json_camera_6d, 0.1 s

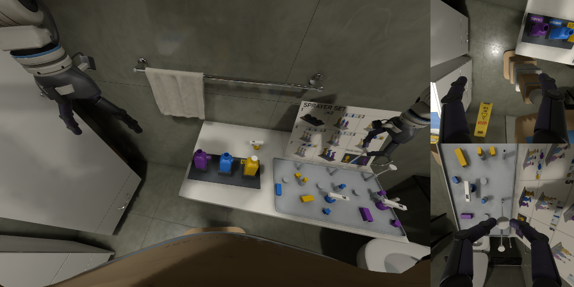R 591 23 551, 0 60 80, 20 -78 59, 22, tips 0 -18 146, 0 20 147. L -268 -35 354, 0 61 79, 100 -3 2, 126, tips 0 75 146, 0 -74 147. Base. Camera 686, 0 -61 -79
{"right": {"position": [0.591, 0.023, 0.551], "rotation": [-0.980, -0.161, 0.121, 0.201, -0.782, 0.590], "gripper": 0.022, "thumb": [0.000, -0.018, 0.146], "index": [0.000, 0.020, 0.147]}, "left": {"position": [-0.268, -0.035, 0.354], "rotation": [-0.034, -0.792, 0.609, 0.999, -0.026, 0.022], "gripper": 0.126, "thumb": [0.000, 0.075, 0.146], "index": [0.000, -0.074, 0.147]}, "base": [0.000, 0.000, 0.000]}

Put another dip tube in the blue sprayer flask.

{"right": {"position": [0.591, 0.023, 0.552], "rotation": [-0.980, -0.160, 0.121, 0.201, -0.780, 0.593], "gripper": 0.008, "thumb": [0.000, -0.014, 0.145], "index": [0.000, 0.014, 0.145]}, "left": {"position": [-0.268, -0.035, 0.354], "rotation": [-0.034, -0.792, 0.609, 0.999, -0.027, 0.021], "gripper": 0.126, "thumb": [0.000, 0.075, 0.146], "index": [0.000, -0.074, 0.147]}, "base": [0.000, 0.000, 0.000]}
